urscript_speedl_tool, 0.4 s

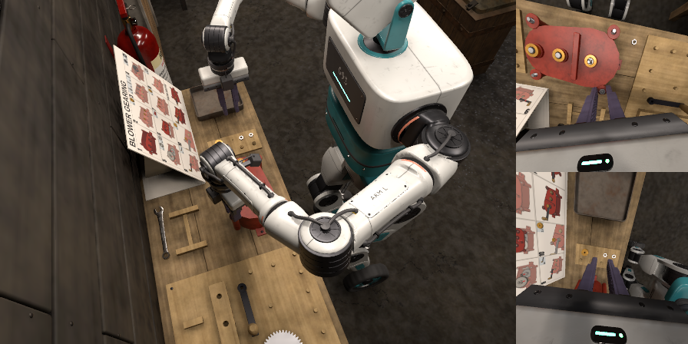R -146 855 764, 0 100 0, 95 0 30, 24. L -133 905 437, 0 100 0, 58 0 -81, 21. Base. Camera 1824, -6 85 53, 100 7 0

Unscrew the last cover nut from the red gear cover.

speedl(in_tool([0.000, 0.000, 0.000, 0.00, 0.00, 0.00]), a=5) # right
rq_move(207) # right
speedl(in_tool([0.000, 0.000, -0.001, 0.00, 0.00, 2.22]), a=5) # left
rq_move(213) # left
set_base([0.000, 0.000, 0.000])
